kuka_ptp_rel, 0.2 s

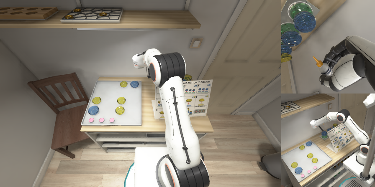R joints -15 42 83 -98 60 -29, 813 -57 266, 29 -96 -3, 67 22 -71, 28, tips 22 41 177, 34 89 178, 9 90 178, -14 60 83, -31 58 75. Torso joints 586. Base. Head 0 50. Camera 19 157 828, 64 0 -77, 0 -100 0

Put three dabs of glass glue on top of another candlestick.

PTP_REL {A1 -3.67, A2 -2.03, A3 2.51, A4 1.40, A5 2.74, A6 -7.61}
GRIP(12.3)
